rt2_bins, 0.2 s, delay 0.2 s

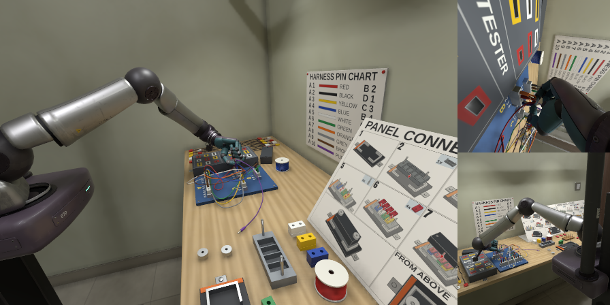R 609 254 65, 0 -82 -57, 100 0 0, 0, tips 18 37 106, 19 53 108, 6 45 63, -10 43 55, -22 42 50. Base. Camera 482 -495 405, 13 93 -35, 98 -18 -12

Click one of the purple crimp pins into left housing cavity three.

0 128 128 125 128 128 128 255 128 128 128 128 128 128 128 128 128 128 128 128 128 128 128 128 128 128
